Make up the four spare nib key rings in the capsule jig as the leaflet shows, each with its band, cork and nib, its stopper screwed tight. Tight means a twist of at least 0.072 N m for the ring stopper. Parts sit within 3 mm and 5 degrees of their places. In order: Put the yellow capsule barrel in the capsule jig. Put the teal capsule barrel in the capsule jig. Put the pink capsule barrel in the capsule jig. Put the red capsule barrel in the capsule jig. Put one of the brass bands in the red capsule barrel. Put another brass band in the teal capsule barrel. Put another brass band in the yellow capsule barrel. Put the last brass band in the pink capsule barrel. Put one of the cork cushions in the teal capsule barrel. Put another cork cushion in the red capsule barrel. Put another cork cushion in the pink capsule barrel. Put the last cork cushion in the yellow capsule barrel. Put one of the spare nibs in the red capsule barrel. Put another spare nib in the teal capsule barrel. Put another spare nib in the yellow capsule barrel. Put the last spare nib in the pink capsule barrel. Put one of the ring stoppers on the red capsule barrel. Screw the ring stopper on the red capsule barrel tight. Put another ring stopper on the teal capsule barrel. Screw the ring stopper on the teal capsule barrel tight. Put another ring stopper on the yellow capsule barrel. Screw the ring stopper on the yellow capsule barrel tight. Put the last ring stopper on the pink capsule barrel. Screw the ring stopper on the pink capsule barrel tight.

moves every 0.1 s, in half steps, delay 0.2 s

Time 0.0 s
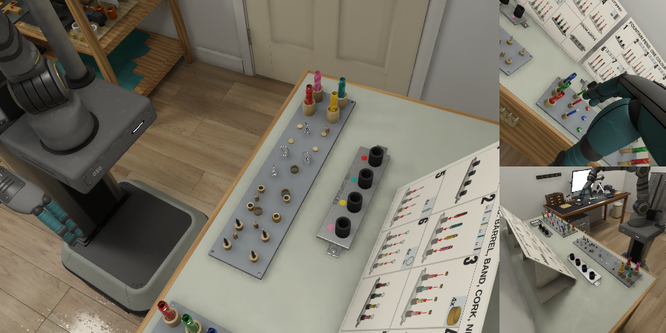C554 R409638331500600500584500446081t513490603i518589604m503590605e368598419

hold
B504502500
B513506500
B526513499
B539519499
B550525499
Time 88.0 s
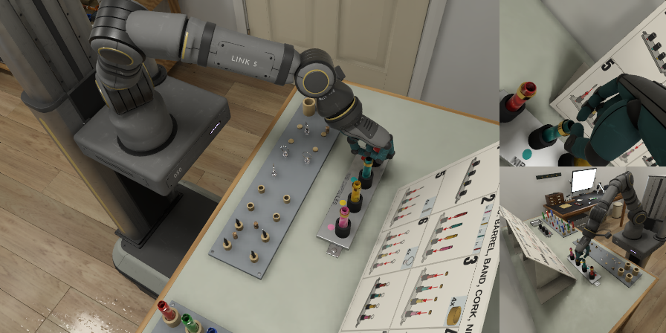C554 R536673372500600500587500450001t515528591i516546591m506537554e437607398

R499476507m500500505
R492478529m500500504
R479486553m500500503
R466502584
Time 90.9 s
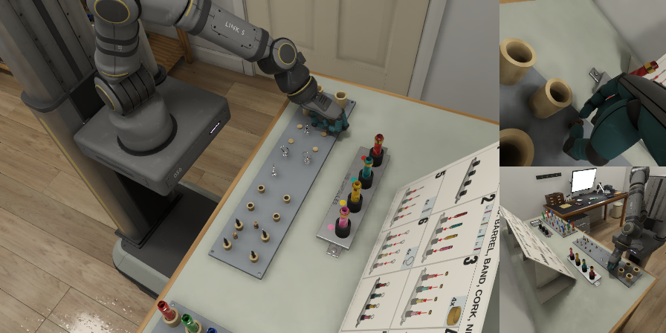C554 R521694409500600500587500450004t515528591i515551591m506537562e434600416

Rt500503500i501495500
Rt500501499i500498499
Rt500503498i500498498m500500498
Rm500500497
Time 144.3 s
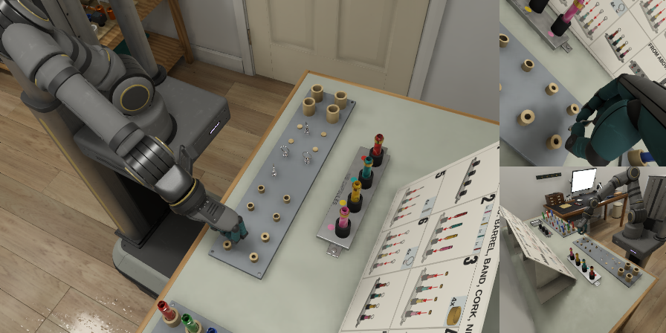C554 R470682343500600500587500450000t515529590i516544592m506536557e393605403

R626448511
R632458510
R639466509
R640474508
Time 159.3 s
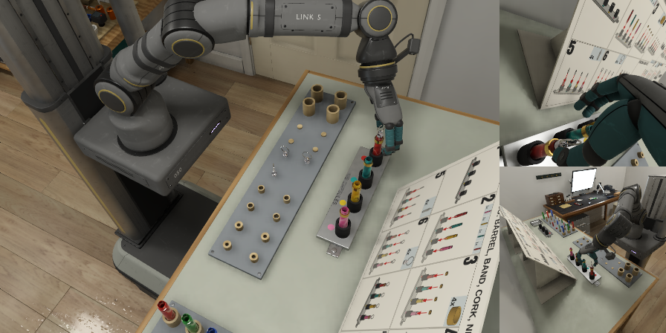C554 R544669381500600500509500400055t513501603i520569606m505570605e460618411

R516500479t500503501
R507500474
R497498472t501503501
R487498478
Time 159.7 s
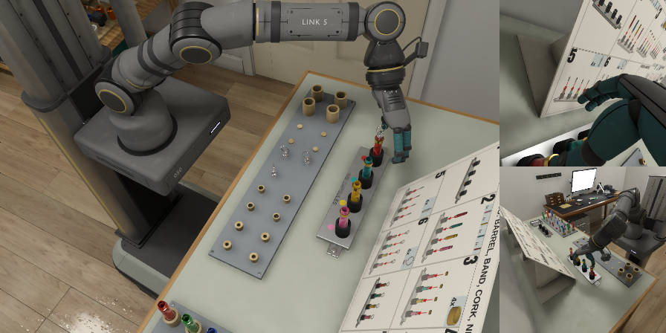C554 R546669378500600500510500400068t512498604i520578606m505578605e463622410

R479498481t500504501
R475500490
R472500498t498503500
R474500511
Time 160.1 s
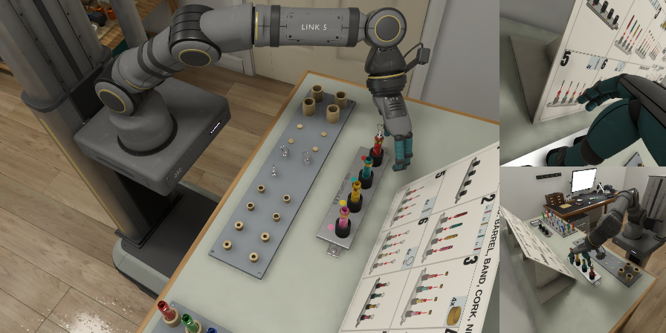C554 R545669374500600500509500400067t514499605i520578606m505579605e462621409

R479498517
R489498523t496499500
R499498525
R510498524t497496500
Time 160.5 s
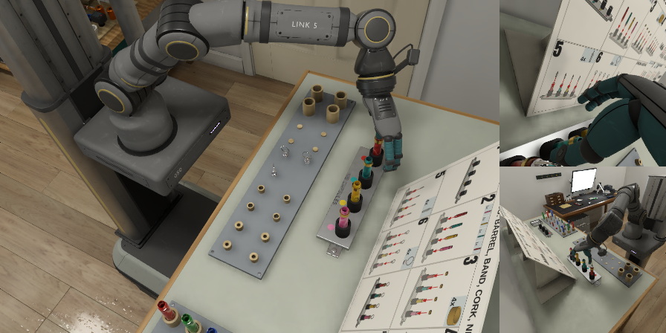C554 R541669375500600500509500400062t514504605i520578606m505579605e458617409

R520498517t499495499
R526498507t501495499
R528500497t502494499
R523502488t504496499
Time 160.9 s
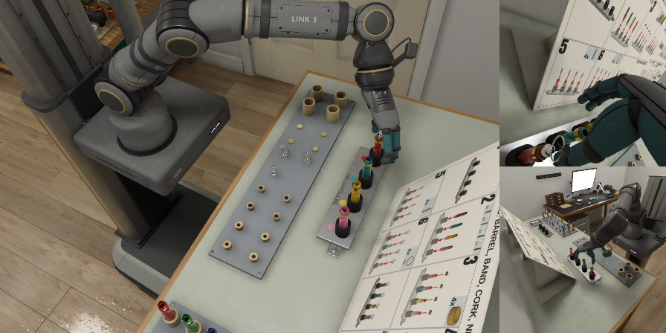C554 R542669379500600500509500400062t510504605i520578606m505579605e459617410

R517502480
R507502474t505500500
R496498470t504502501
R485498474t503502501
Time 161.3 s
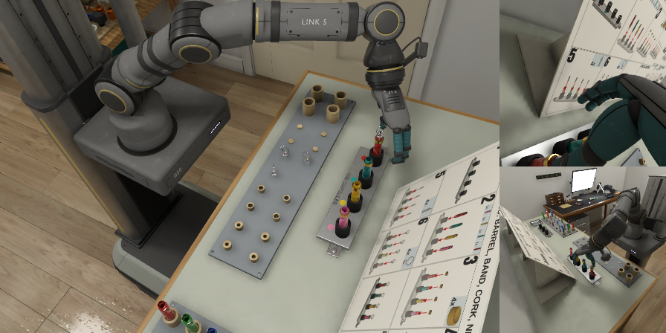C554 R546669378500600500510500400069t510497604i520578606m505579605e463622411

R477496480t501504501e479482484
R473498491
R472498498t498505501
R476500510t496504500
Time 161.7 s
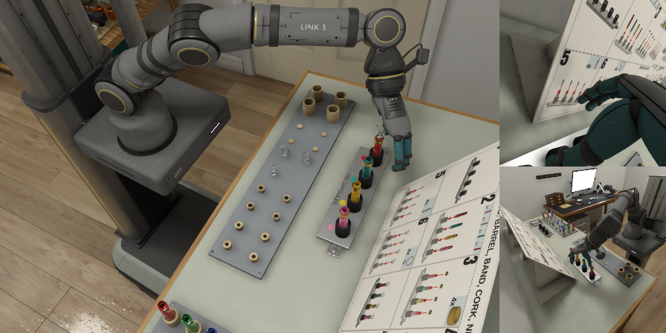C554 R545669374500600500509500400070t516496604i520578606m505579605e462621409

R479500517t495503500
R489500523t494501500
R499500525
R512498523t497497499
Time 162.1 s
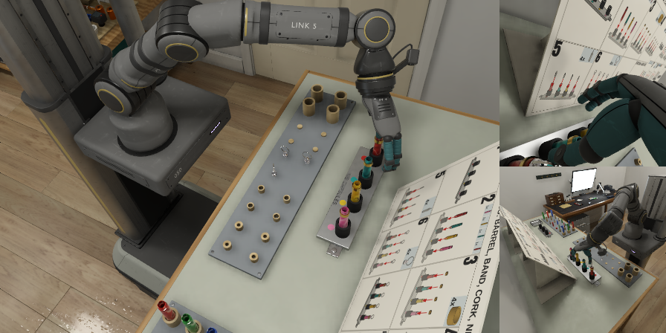C554 R541669375500600500509500400063t515503605i520578606m505579605e458617408

R521500519t498496499
R527500509t500495499
R527500500t501494499
R523498488t503495500
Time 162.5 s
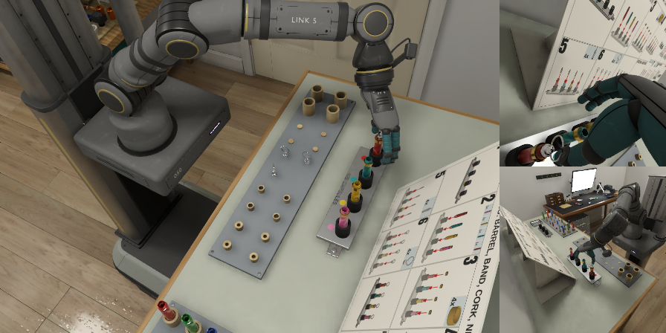C554 R542669379500600500509500400061t510504605i520578606m505579605e459617410

R519500479t505496500
R511500481
Rt506501501
Rt504502501
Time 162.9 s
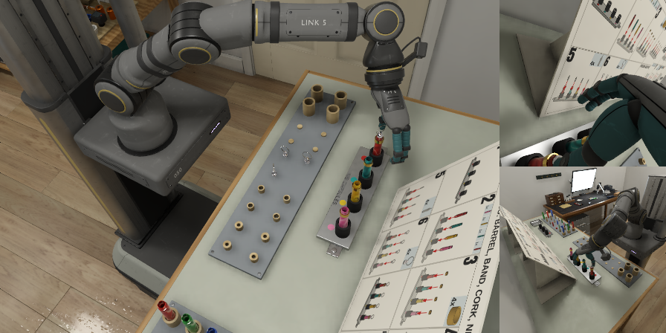C554 R546669378500600500510500400069t509497604i520578606m505579605e463622410

Rt503504501
hold
R498500496t500504500
R497498490t498504500
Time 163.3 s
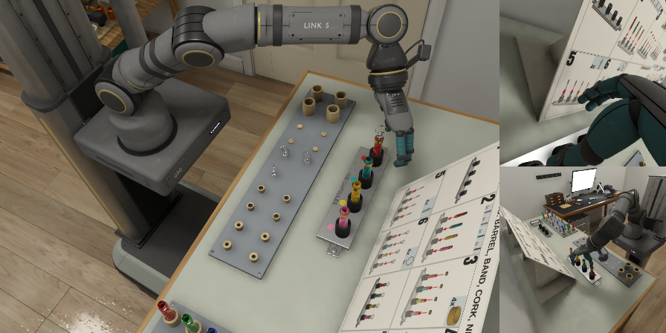C554 R547669377500600500509500400069t515497604i520578606m505579605e464623410

R493498481
R485496479t497502500
R478498482t496501500
R473498491t498499500
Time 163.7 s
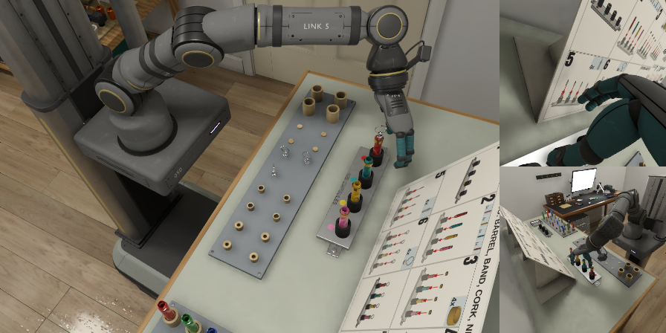C554 R547669376500600500509500400065t516501605i520578606m505579605e464623409

R473500500
R477500512
R483500520t500499500
R492500524
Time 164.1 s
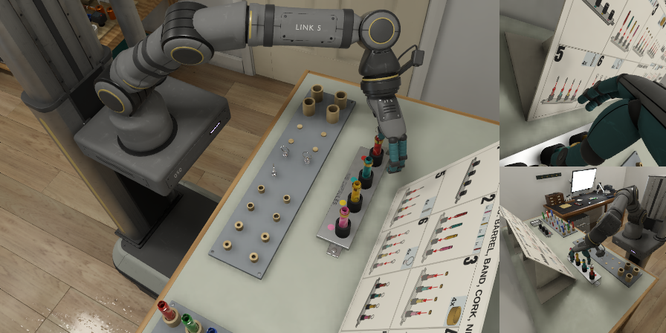C554 R543669374500600500509500400065t513501605i520578606m505579605e460619408

R501500524
R512502523
R521502519
R526502507t501497500
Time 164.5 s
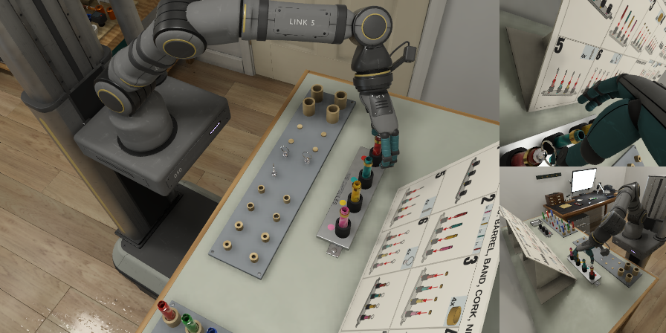C554 R541669377500600500509500400064t512502605i520578606m505579605e458616409

R528500497t502496500
R521498485
R516498479t504499500
R504498473
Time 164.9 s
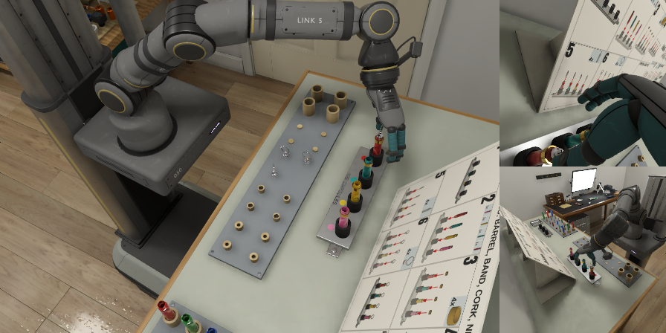C554 R545669380500600500510500400067t510499604i520578606m505579605e462620410

R496500473t503502500
R485500474t502504500
R479500479t500505500
R474500488
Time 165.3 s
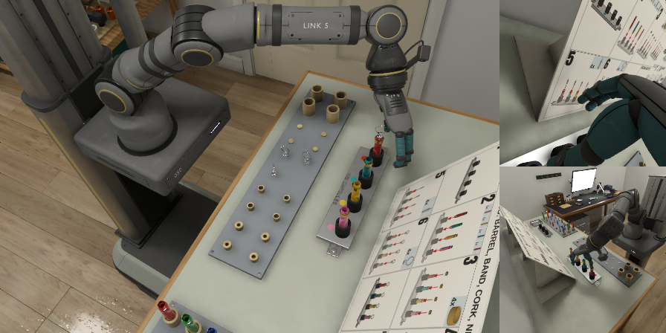C554 R546669376500600500510500400070t514496604i520578606m505579605e463622410

R474500497t497504501
R481500503
R489500501t496502500
Rt496500500
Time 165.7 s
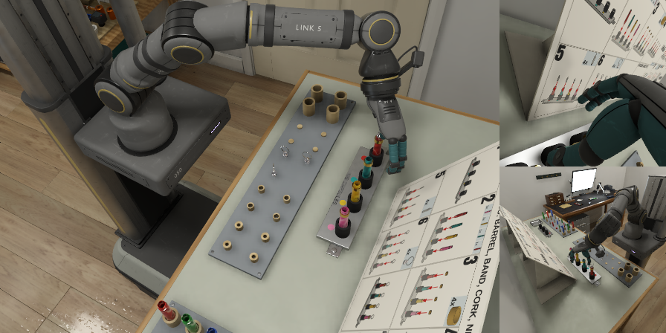C554 R543669374500600500509500400065t517501604i520578606m505579605e460619408

Rt496499500
Rt497498500
hold
R498498505t499498499
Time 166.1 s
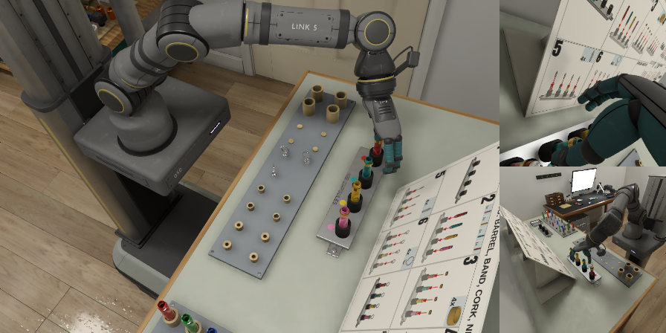C554 R541670374500600500509500400064t511502605i520578606m505579605e459617408

R496498511t500497499
R496498513
R496498515t501495499
R499496516
R503496514t502495500
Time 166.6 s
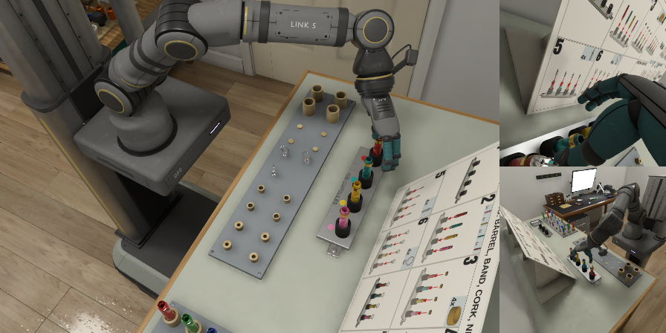C554 R541670375500600500509500400063t510503604i520578606m505579605e458617409

R506496513t503495500
R507498510t503495500
R511500508
R512500505t503496500
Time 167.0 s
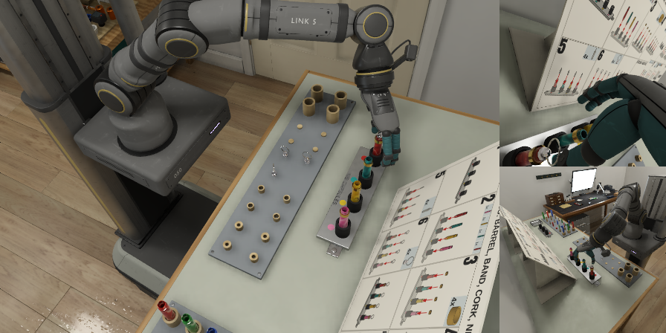C554 R542669378500600500509500400066t511500604i520578606m505579605e458617410

R513500504
R513502500
R513502496t504500500
R512504492t504502500
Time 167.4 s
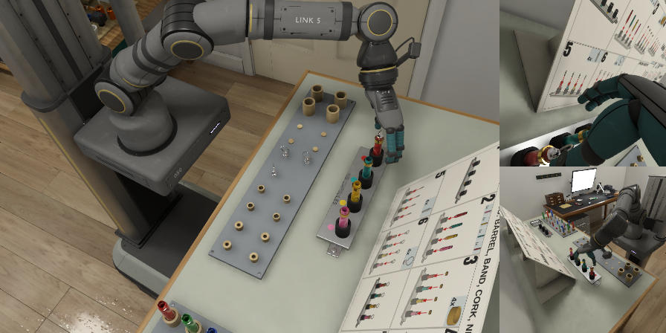C554 R544669379500600500510500400070t512496604i520578606m505579605e460618410

R510502488t503504500
R507500487t502505500
R505500484
R504498485t501504501
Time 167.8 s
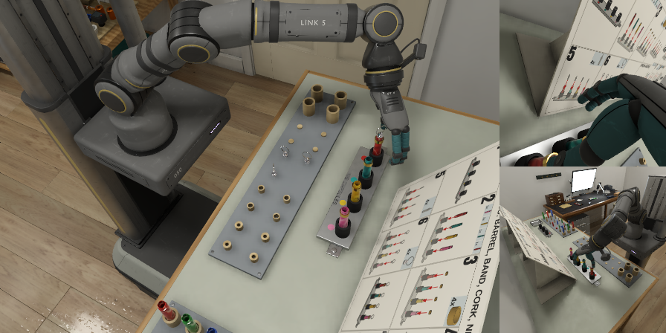C554 R546670378500600500510500400070t514496604i520578606m505579605e462621410

R499498485t500504501
R493496486
R489496487t498504500
R486496489t497503500
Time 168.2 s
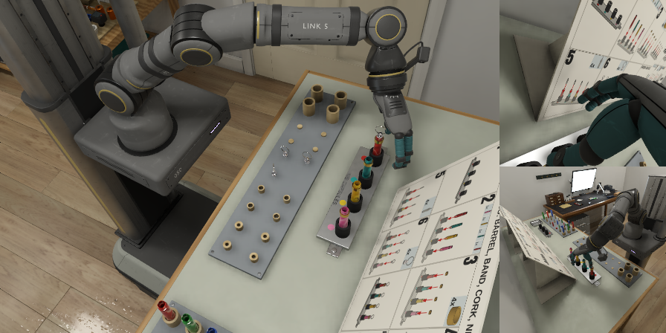C554 R546670376500600500509500400067t516499604i520578606m505579605e463622410

R486498494
R486498494t496502500e486488489
R485500496t495501500
R484500499
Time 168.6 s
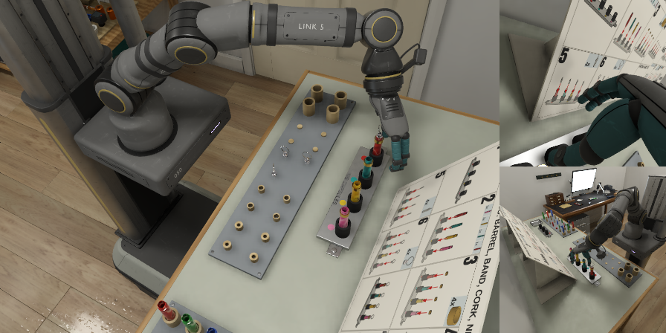C554 R544669375500600500509500400065t516501605i520578606m505579605e462620409

R483500502t492500500
R502498499500500500500t490499500
Rt488498500
Rt486498499
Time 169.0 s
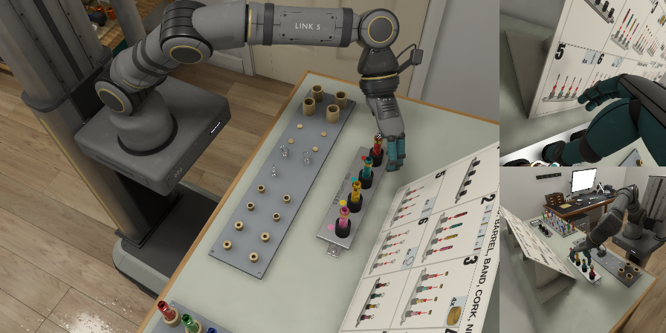C554 R543669375500600500509500400063t520503605i520578606m505579605e460618408

Rt489498499
Rt489498498
hold
R490498498t489497498
R484498499
R479498499
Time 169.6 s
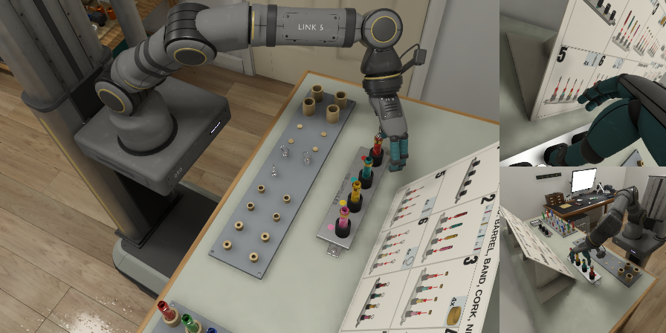C554 R544669375500600500508500400064t514502605i520578606m505579605e461620408

Rt488496498
Rt486496498
R489500501t484495498
Rt483495497
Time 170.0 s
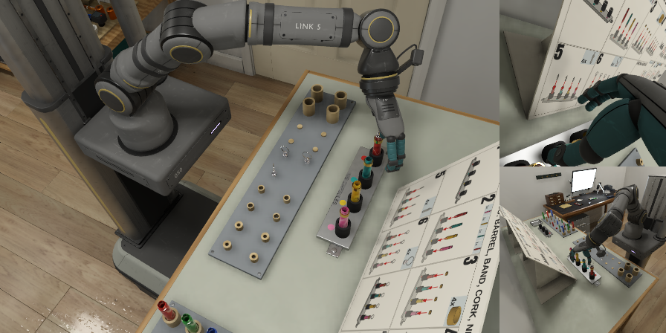C554 R543669375501600500508500400064t517502605i520578606m505579605e460618408

Rt482495497
Rt481495497
Rt480495497
Rt479494496
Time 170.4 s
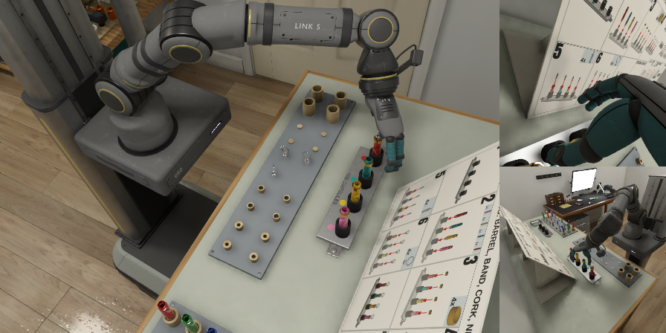C554 R543669374500600500507500400064t517502605i520578606m505579605e459618408

hold
R487500502t478494496
hold
Rt478494495
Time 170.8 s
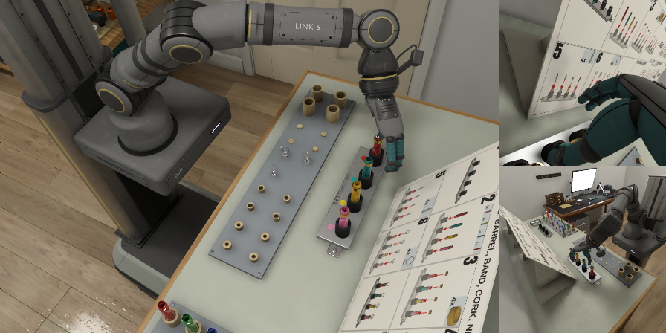C554 R543669374501600500507500400065t516501605i520578606m505579605e460618408

R487500502t476494495
Rt475494494
Rt475494494
hold
R496500500t476493494
R507500496t477493494
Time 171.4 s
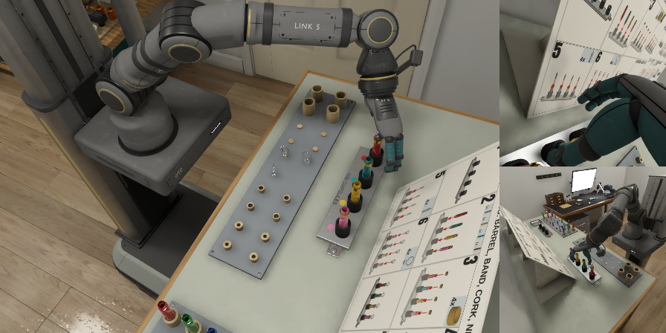C554 R542669374501600500507500400065t516501605i520578606m505579605e459618408

R516500492t479492495
R519498488t482492495
R513492487
R507478487t487496496
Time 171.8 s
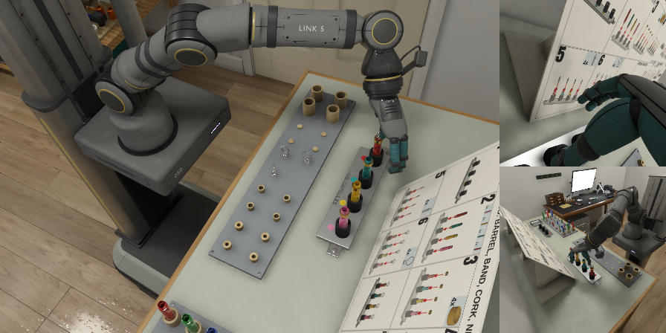C554 R545670374500600500507500400068t510498604i520578606m505579605e461620408

R502466490t491499497
R497458495t497500498
R493460499500492500500t511506503i500497500m500495500
R479464504500480500500t514512504i500491500m500489500
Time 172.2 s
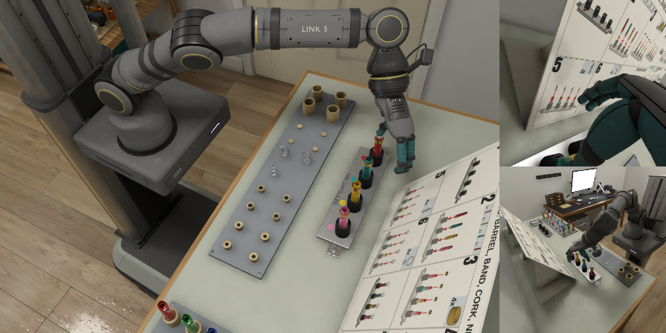C554 R546666372500600500508500400072t497494600i520578606m505579605e464623408

R457472508500462500500t513514504i500490500m500488500
R429484515502446499500t507512502i500490500m500488500
R405496521502432499500t503511501i500489500m500488500
R391508523500426500500t501510500i500488500m500488500
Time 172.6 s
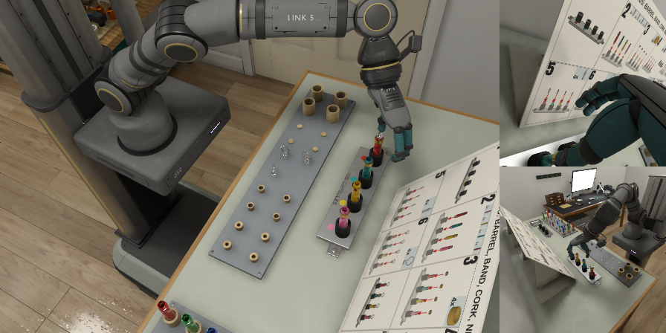C554 R542660373500600500523500403051t511506604i520570606m505568605e458617408

R386516523501422502500t500510500i500488500m500495500
R386520523501424502500t500510500i500493500m500495500
R392524521502426504500t500501499i499497499m500498499
R399528517501428502500t501509498i499494498m500492498
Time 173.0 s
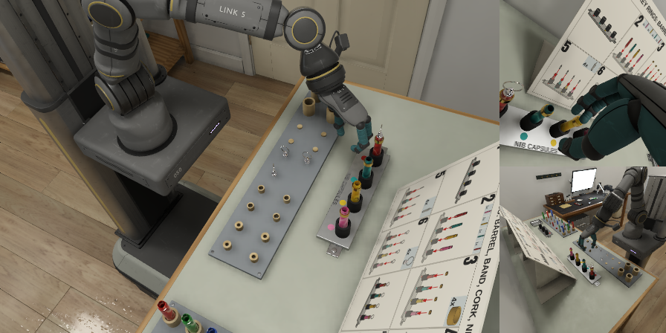C554 R524662377501600500562500422027t513517605i520556606m505557606e433600413

R404532514501430502500t500503500i500499500m500499500
R403538513502428499500t500506499i500497499m500498499
R403546515502428499500t501513496i499495498m500495498
R412556517502436499500t500499500i500501500m500501500
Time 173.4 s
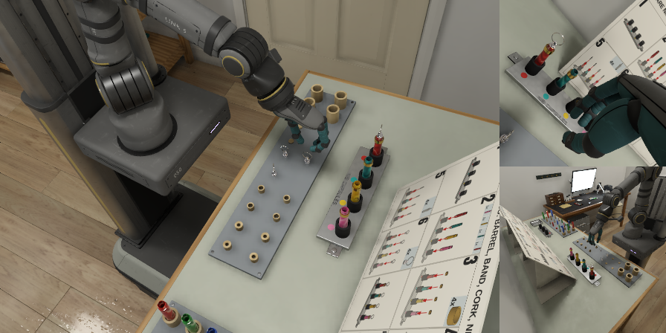C554 R506667380499600499589500455016t513524604i520552605m505552605e419596429

R429562515502448499500t500504499i500499500m500499500
R455560509503468501500t499494503i501505502m500504502
R476550505503484501500
R491532500
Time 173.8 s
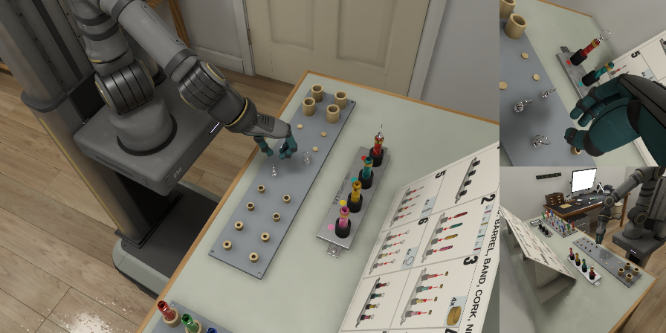C554 R491676383501600499599499489010t513528603i520551604m505551604e414596433

Ri500501500
hold
hold
hold
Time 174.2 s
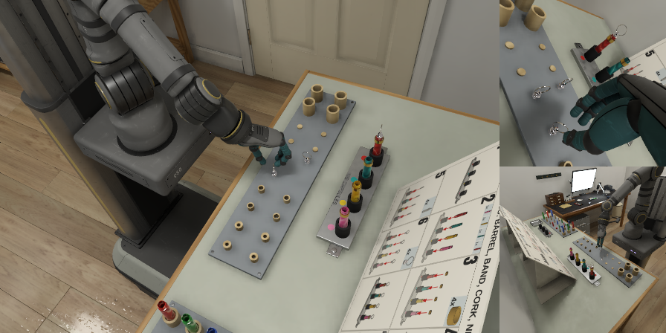C554 R489682383500600500600500493017t512525605i520554605m505554605e415596431

hold
hold
R502498499
hold
hold
R502500499
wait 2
R503512501
R504526503
R504540503
R501544502
